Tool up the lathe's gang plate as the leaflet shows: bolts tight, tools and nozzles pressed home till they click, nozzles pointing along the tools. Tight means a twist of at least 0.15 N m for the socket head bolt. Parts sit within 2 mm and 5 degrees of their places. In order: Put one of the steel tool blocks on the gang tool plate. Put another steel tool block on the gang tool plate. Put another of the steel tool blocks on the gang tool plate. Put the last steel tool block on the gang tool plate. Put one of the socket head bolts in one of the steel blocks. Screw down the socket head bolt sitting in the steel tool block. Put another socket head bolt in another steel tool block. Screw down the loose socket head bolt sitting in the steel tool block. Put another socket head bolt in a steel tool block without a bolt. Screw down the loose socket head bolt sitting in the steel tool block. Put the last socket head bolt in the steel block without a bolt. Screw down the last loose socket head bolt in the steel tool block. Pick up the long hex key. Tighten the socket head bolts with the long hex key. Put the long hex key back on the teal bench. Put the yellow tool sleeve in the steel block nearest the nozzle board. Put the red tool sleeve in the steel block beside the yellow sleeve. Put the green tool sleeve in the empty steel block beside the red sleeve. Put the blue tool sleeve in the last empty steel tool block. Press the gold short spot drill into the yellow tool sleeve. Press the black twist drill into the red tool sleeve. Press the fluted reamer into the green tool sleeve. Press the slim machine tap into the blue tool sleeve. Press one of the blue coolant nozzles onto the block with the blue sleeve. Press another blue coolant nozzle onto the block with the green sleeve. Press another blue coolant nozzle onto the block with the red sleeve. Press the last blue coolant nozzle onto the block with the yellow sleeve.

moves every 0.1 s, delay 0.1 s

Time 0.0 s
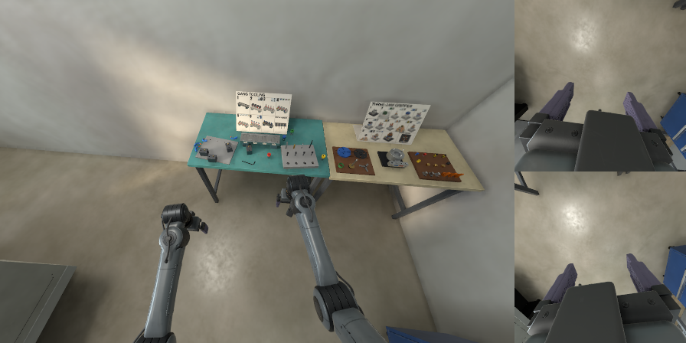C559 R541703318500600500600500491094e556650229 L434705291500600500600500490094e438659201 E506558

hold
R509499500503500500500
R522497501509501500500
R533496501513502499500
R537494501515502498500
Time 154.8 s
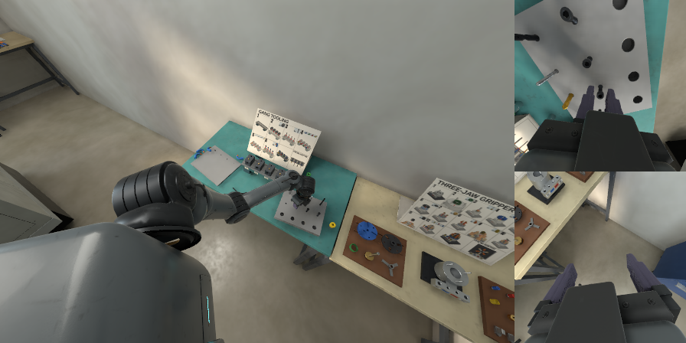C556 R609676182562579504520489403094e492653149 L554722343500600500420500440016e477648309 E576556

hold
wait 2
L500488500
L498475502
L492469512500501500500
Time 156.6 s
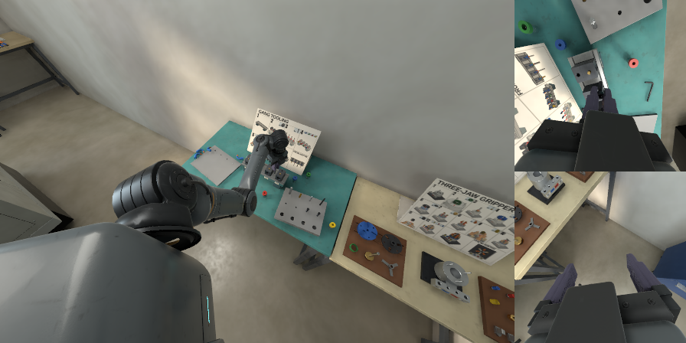C556 R609676182562579504520489403094e492653149 L524692385500600500415500447012e485643315 E576556

L472482539500503500500
L472485538
L475491535501502501500
L483506523
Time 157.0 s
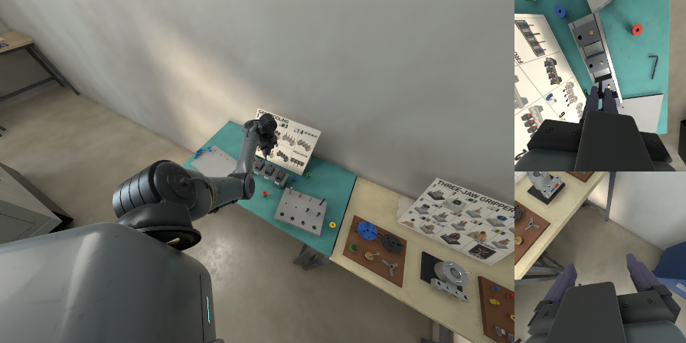C556 R609676182562579504520489403094e492653149 L510684404501600499413500451012e482637328 E576556

L492521511
L497525502
L499519500
L501511500
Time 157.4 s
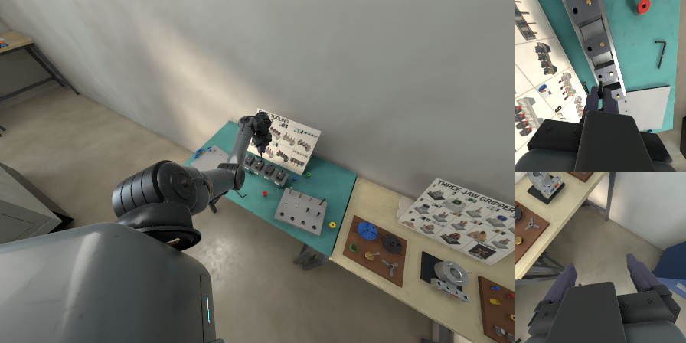C556 R608676182562579504520489403094e492653149 L504690410500600500412500452012e473635335 E576556

L501505500
hold
hold
hold
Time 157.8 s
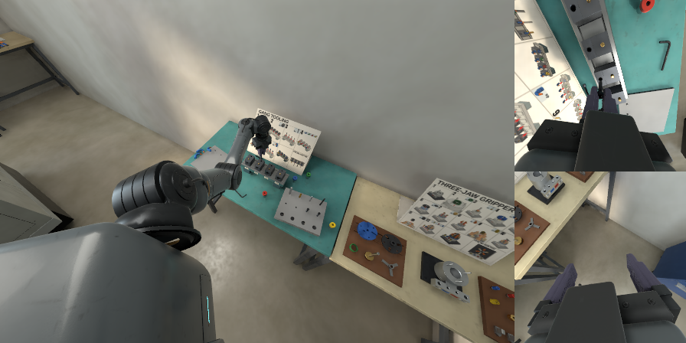C556 R609676182562579504520489403094e492653149 L505693411500600500412500452012e471635335 E576556

L500501500501500501500
L500503500503500502500
L500505500505500503500
L501505500505500504500
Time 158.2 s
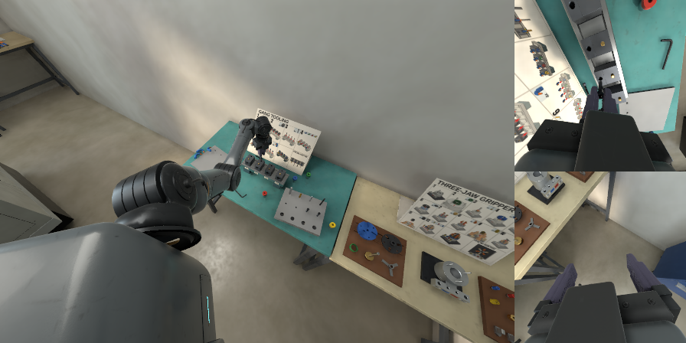C556 R609676182562579504520489403094e492653149 L505694411498600504413500451012e470636335 E576556

L500505500505500504500
L500504501
L500503500501500501500
L501502500
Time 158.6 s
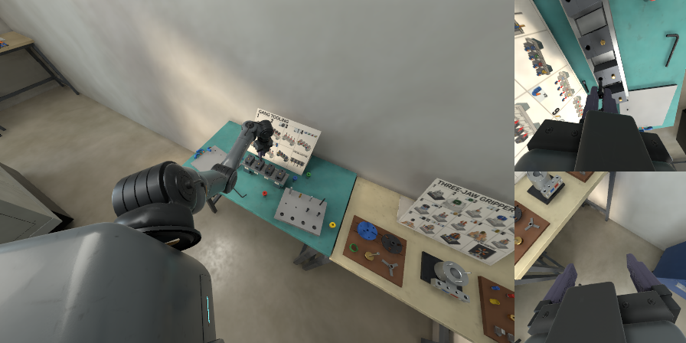C556 R608676182562579504520489403094e492653149 L505696411493599509413499452012e466637334 E576556

L500502500
L499502500
L500503500
L500504500
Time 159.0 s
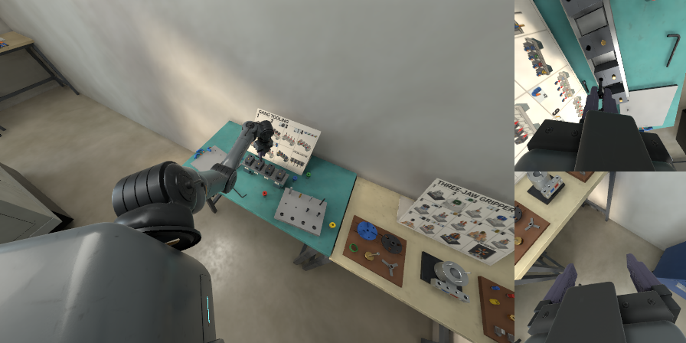C556 R609676182562579504520489403094e492653149 L505696411493599509413499451012e466637334 E576556

L500500500
hold
hold
hold
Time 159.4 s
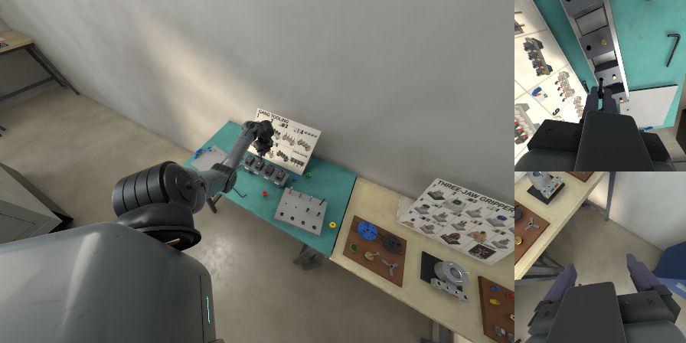C556 R609676182562579504520489403094e492653149 L505696411493599509413498451012e466637334 E576556

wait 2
L500500499
L500499499
L500498500
L500497500499500499500
L500498500498500497500
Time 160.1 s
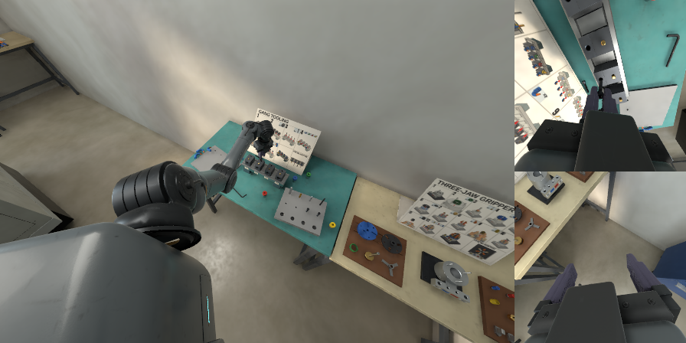C556 R609676182562579504520489403094e492653149 L505696411493599509413498451012e466637334 E576556

L500499499497500496500
L500500499496500496500
L500501499
hold
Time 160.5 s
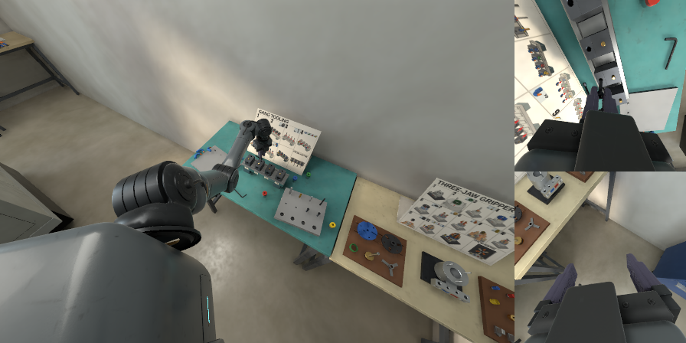C556 R609676182562579504520489403094e492653149 L505696410498600505413501452012e468637334 E576556

L500501500
L500502500
L499502500
L500502500
